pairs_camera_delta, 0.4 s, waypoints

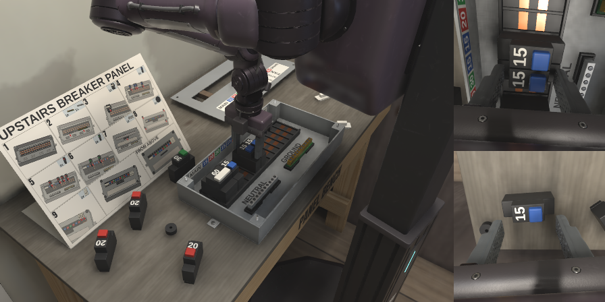R 465 -306 1345, 1 76 65, -86 -33 39, 60. L 53 -6 1039, 1 76 65, 80 38 -46, 57. Base. Camera 1572, -1 -76 -65

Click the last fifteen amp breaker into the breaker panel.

R: position x=-5 y=+22 z=+13 | L: position x=-20 y=-16 z=-27 rotation rx=+0.0 ry=-0.4 rz=-0.7 | base forward=+0 left=+0 turn_left=+0.0
